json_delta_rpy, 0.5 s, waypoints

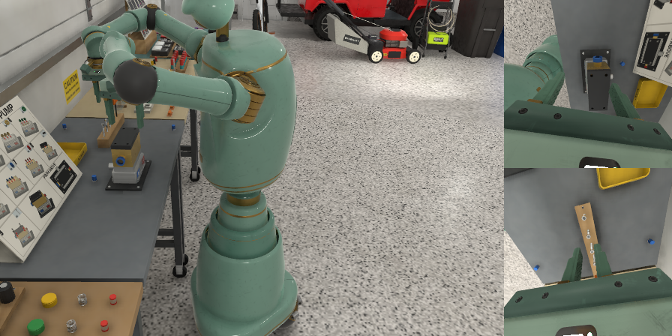R 464 -269 1014, 0 0 -100, 98 -22 0, 22. L 380 92 1072, -1 0 -100, 88 -47 -1, 79. Base. Camera 331 1276 1567, -24 -84 -49, -97 25 4

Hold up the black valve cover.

{"right": {"position": {"x": 0.1, "y": -0.1, "z": -0.4}, "rotation": {"roll": 0.0, "pitch": -0.1, "yaw": 0.0}}, "left": {"position": {"x": 9.3, "y": -55.5, "z": -30.6}, "rotation": {"roll": 0.0, "pitch": -0.1, "yaw": 15.3}}, "base": {"forward": 0.0, "left": 0.2, "turn_left": 0.0}}
